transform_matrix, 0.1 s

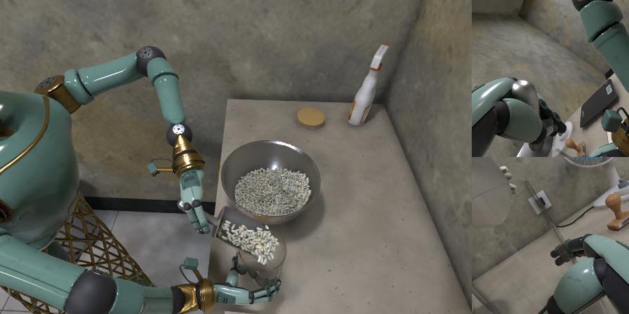R 560 -102 66, 58 79 -20, 81 -59 1, 81, tips 13 -18 99, 18 89 103, 4 88 106. L 442 -92 216, 31 -49 -82, -21 80 -56, 0, tips 12 -44 100, 17 -33 102, 4 -40 104. Camera 522 -409 771, -3 68 -73, 100 5 0
right matrix: 0.114 0.806 0.582 0.560 0.163 -0.593 0.789 -0.102 0.980 0.005 -0.199 0.066; gripper: 0.081; thumb: 0.013 -0.018 0.099; index: 0.018 0.089 0.103; middle: 0.004 0.088 0.106
left matrix: -0.929 -0.206 0.307 0.442 -0.340 0.804 -0.488 -0.092 -0.146 -0.558 -0.817 0.216; gripper: 0.000; thumb: 0.012 -0.044 0.100; index: 0.017 -0.033 0.102; middle: 0.004 -0.040 0.104

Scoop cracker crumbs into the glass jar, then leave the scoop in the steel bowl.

right matrix: 0.117 0.805 0.582 0.560 0.164 -0.593 0.788 -0.103 0.979 0.004 -0.201 0.066; gripper: 0.079; thumb: 0.012 -0.012 0.101; index: 0.018 0.077 0.106; middle: 0.004 0.076 0.106
left matrix: -0.931 -0.233 0.282 0.442 -0.347 0.806 -0.480 -0.093 -0.115 -0.544 -0.831 0.219; thumb: 0.022 -0.067 0.085; index: 0.014 -0.015 0.090; middle: 0.004 -0.031 0.099
